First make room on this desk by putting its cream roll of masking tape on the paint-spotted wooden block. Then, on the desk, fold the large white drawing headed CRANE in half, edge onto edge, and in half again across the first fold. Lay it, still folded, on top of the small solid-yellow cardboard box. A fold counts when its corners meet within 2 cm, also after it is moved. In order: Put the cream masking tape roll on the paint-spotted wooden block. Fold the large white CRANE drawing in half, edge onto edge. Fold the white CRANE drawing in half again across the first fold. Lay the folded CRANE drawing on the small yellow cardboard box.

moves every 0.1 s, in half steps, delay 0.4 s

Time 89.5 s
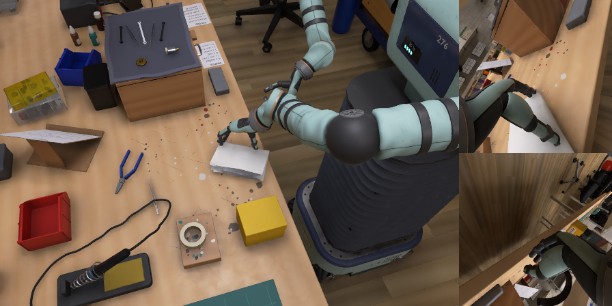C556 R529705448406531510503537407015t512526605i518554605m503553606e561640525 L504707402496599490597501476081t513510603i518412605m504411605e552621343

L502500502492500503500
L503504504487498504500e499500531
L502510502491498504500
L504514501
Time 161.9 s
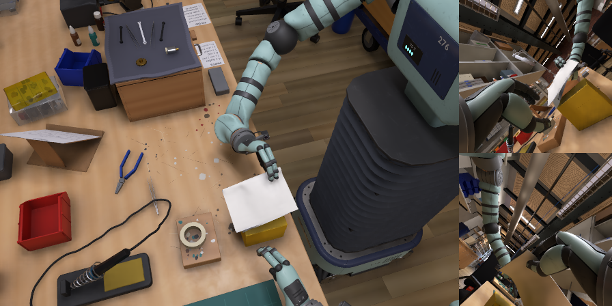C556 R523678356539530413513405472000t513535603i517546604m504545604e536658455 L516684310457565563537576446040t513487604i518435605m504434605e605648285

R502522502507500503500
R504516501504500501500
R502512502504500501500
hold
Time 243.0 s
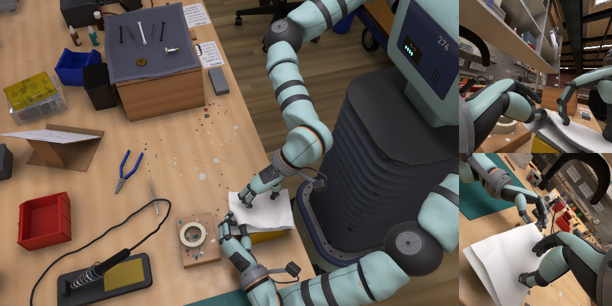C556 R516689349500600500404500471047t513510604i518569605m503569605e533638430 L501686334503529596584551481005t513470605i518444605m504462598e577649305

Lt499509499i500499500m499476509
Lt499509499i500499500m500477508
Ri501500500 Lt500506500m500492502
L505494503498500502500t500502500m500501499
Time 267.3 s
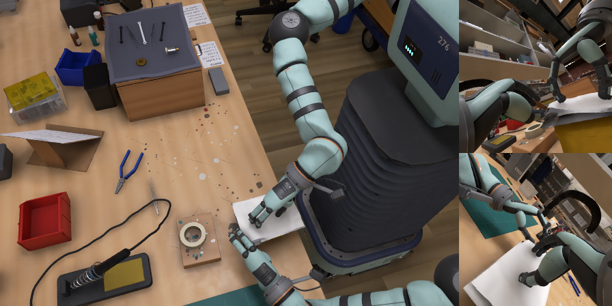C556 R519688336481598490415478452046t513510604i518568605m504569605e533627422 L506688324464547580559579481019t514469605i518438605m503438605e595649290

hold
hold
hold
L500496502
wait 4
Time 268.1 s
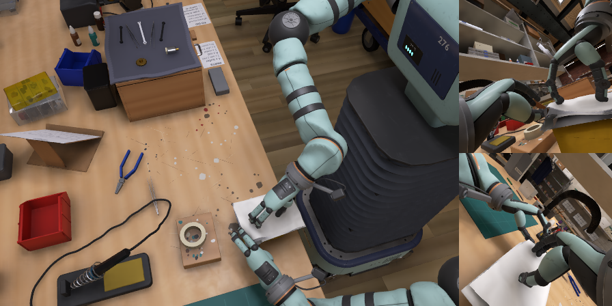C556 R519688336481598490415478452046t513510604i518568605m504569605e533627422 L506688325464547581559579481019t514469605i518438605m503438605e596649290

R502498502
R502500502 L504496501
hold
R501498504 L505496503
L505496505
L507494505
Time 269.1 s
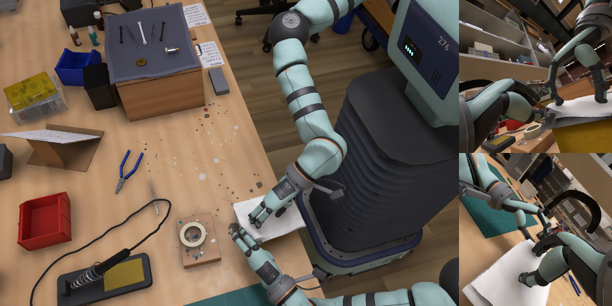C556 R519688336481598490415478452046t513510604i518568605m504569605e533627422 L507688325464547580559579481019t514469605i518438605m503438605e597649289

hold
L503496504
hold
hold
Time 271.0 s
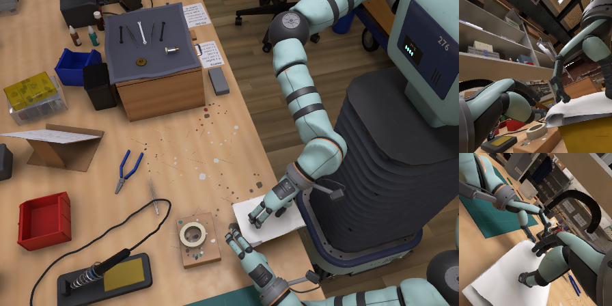C556 R519688336481598490415478452046t513510604i518568605m504569605e533627422 L503688323464547581558579480018t514469605i518438605m503438605e591650293

L488488500
L490488500
L494490499
L498494500
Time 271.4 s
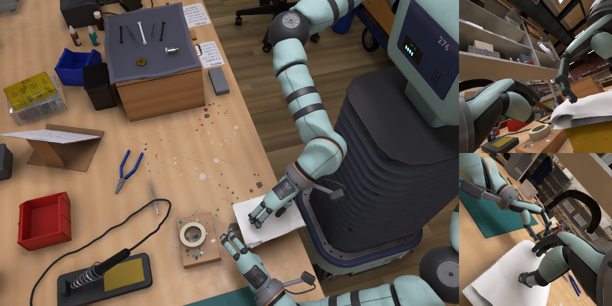C556 R519688336481598490415478452046t513510604i518568605m504569605e533627422 L500687322464547581558579480018t514469605i518438605m503438605e588649295

hold
hold
R502494502
hold
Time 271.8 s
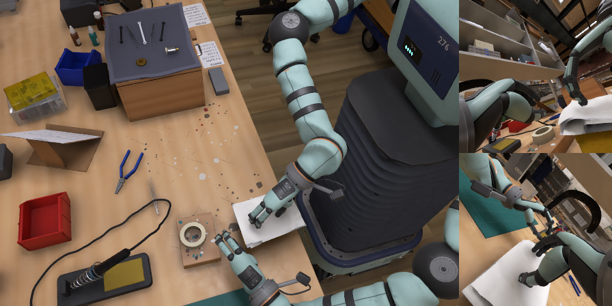C556 R519688336481598490415478452046t513510604i518568605m504569605e533627422 L498686322464547581558579480018t514469605i518438605m503438605e586649296

R502494502
R501492504
R501490504
R500490502
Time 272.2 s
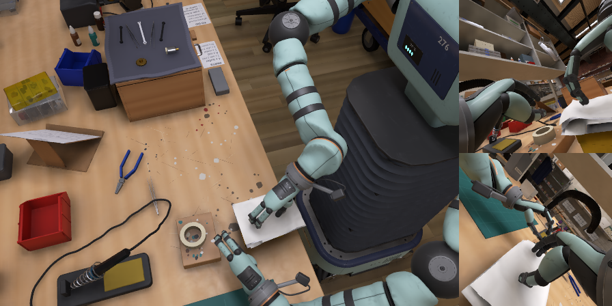C556 R520688336481598490415478452046t513510604i518568605m504569605e533627422 L498686322464547581558579480018t514469605i518438605m503438605e586649296

R502490502
R503490504
R501490504
R500490502
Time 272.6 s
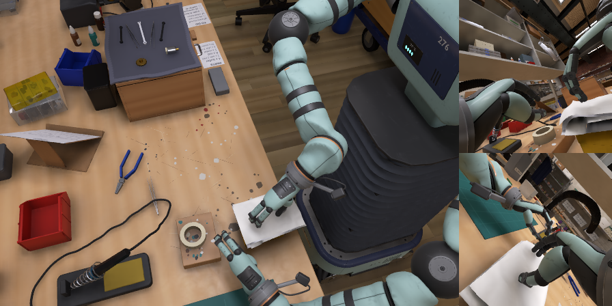C556 R519687336481598490415478452046t513510604i518568605m504569605e533626423 L498686322464547581558579480018t514469605i518438605m503438605e586649296

R502488502
R503486504
R501484504
R500482502
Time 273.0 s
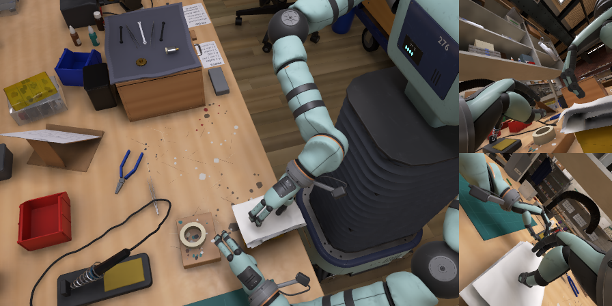C556 R519685336481598490415478452046t513510604i518568605m504569605e533625423 L498686322464547581558579480018t514469605i518438605m503438605e586649296

R503472504
R503462508
R502454520502500498500 L503494504
R501454536e479466530
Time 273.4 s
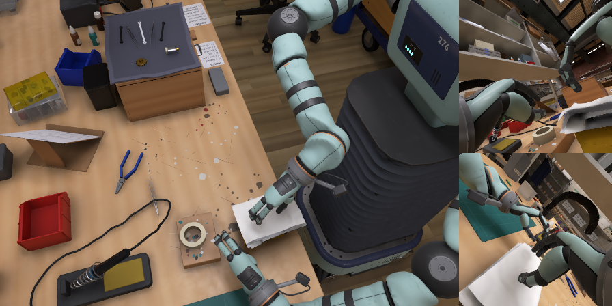C556 R519682336481598490415478452046t513510604i518568605m504569605e532624423 L498686322464547581558579480018t514469605i518438605m503438605e586649296

R501466553
R500478565502500498500
R500486569
R500488569502500498500
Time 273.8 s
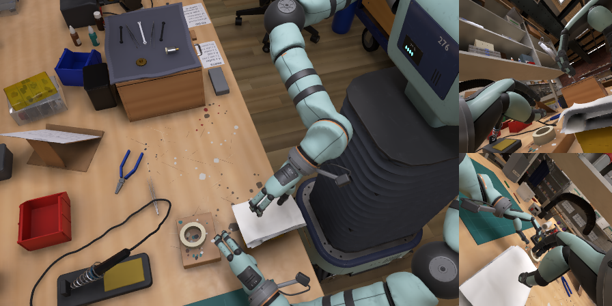C556 R520674340482598490415479452046t513510604i518569605m504569605e529618427 L498685322464547581558579480018t514469605i518438605m503438605e586649296

R500490567
R502490567502500498500e486484555
R500488569
R500488567504500497500
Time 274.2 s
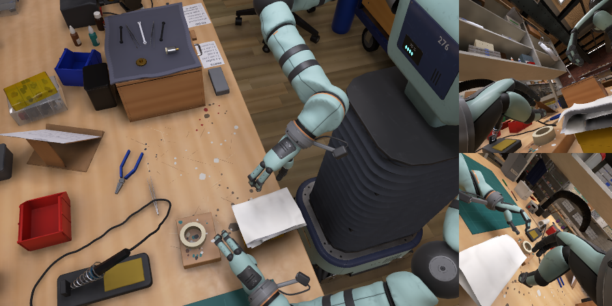C556 R519671354483598490415480451046t513510604i518569605m504569605e524615440 L498685322464547581558579480018t514469605i518438605m503438605e586649296

R500492559
R501492549
R501494528
hold
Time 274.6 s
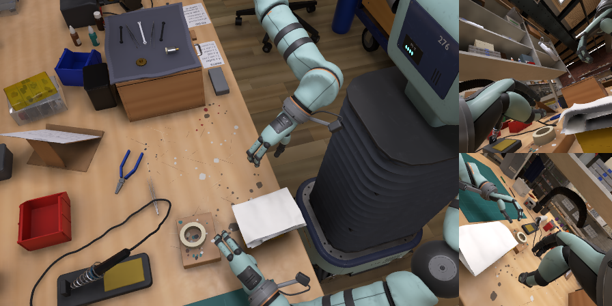C556 R519668369484598491415482451046t513510604i518569605m504569605e521612453 L498685322464547581558579480018t514469605i518438605m503438605e586649296

R502498502
hold
Rt500497500i500503500m500503500 L502492500t499511500i500504500m500504500
Rt500492500i500508500m500508500 L504478491498500500500t499516500i500498500m500498500
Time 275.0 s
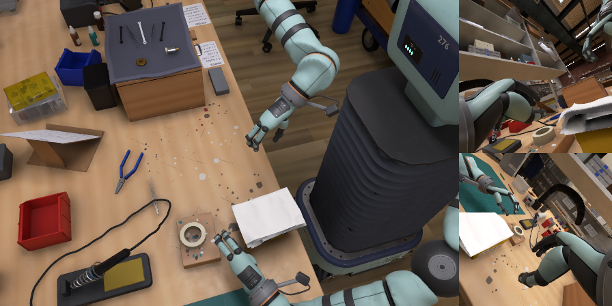C556 R519668375485599492415483451046t513510604i518569605m504569605e520611458 L498685322464547581558579480018t514469605i518438605m503438605e586649296

Rt500486500i500514500m500514500 L510464478496502501500t499520500i500492500m500492500
Rt500483499i500514500m500517500 L520454462494502499500t500520500i500486500m500485500
Rt500486499i500511500m500514500 L530450454494504499500t500520500i500483500m500483500
Ri500508499 L544458451494504499500t500520500i500482500m500482500
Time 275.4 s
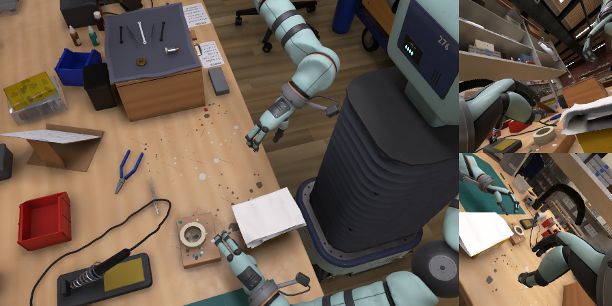C556 R519668375485599492415483451051t513508605i518571605m504571605e520611458 L498684321464547580558579480024t513476605i518440605m503440605e587648295

L555472454494504499500t500517498i500485499m500484500
L561480454494504499500i500491498
L562484458494502499500
L552486464494502499500
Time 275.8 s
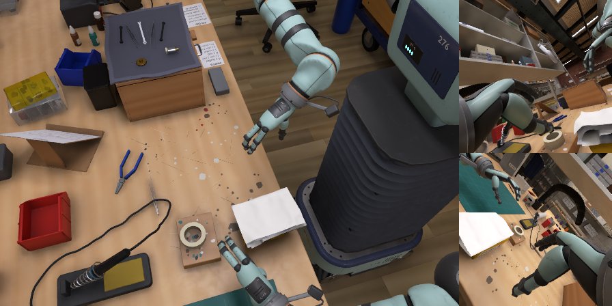C556 R519668375485599492415483451081t513490603i518587605m503589605e521611458 L504675311466551579558577475067t513500605i518420606m503421606e593640287

L542488472
L524492486498502500500
hold
hold
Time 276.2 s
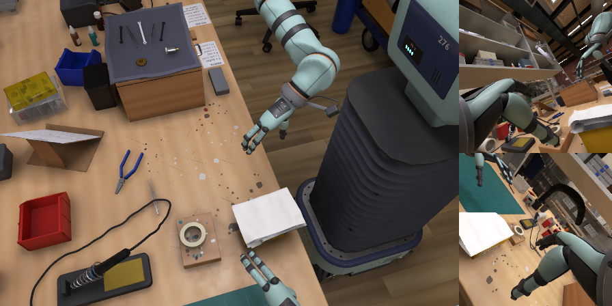C556 R519668375485599492415483451081t513490603i518589604m503590605e520611458 L516672301467555577558576470081t513511603i518414605m503411606e604634280

L503496504
hold
hold
hold
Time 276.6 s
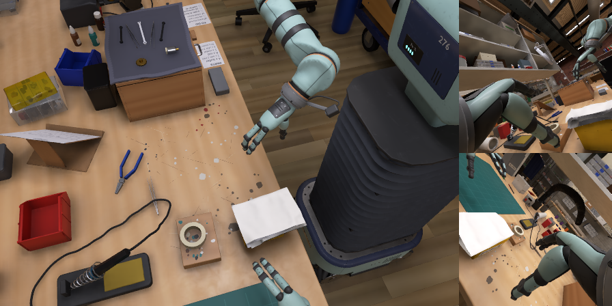C556 R519668375485599492415483451081t513490603i518589604m503590605e520611458 L519672299468556576558575469081t513511603i518415605m503411606e605633279

hold
hold
hold
hold
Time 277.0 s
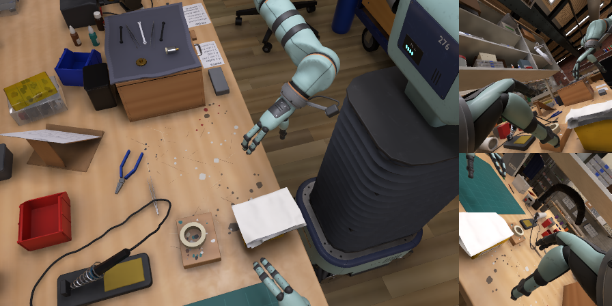C556 R519668375485599492415483451081t513490603i518589604m503590605e520611458 L519672299468556577558575469081t513511603i518415605m503411606e606633279

hold
hold
hold
hold
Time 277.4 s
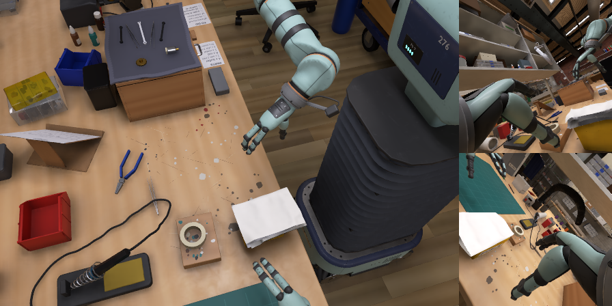C556 R519668375485599492415483451081t513490603i518589604m503590605e520611458 L519672299468556577558575469081t513511603i518415605m503411606e606633279

hold
hold
hold
hold
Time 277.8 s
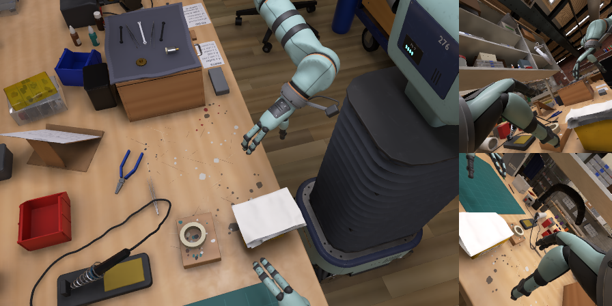C556 R519668375485599492415483451081t513490603i518589604m503590605e520611458 L519672299468556577558575469081t513511603i518415605m503411606e606633279

done
